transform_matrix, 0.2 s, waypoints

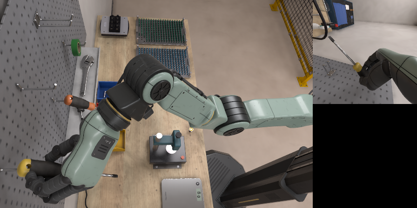R 509 740 815, 61 59 -53, -69 72 1, 25, tips 19 38 147, 26 82 150, 5 83 149, -16 78 146. Camera 325 700 1293, 25 -39 -89, -73 -68 10
matrix: -0.388 -0.695 0.605 0.509 -0.368 0.719 0.590 0.740 -0.845 0.006 -0.534 0.815; gripper: 0.025; thumb: 0.019 0.038 0.147; index: 0.026 0.082 0.150; middle: 0.005 0.083 0.149; ring: -0.016 0.078 0.146

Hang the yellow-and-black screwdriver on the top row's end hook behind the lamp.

matrix: -0.368 -0.695 0.617 0.510 -0.346 0.719 0.603 0.742 -0.863 0.009 -0.505 0.811; gripper: 0.011; thumb: 0.020 0.046 0.145; index: 0.026 0.076 0.149; middle: 0.005 0.080 0.148; ring: -0.016 0.077 0.146
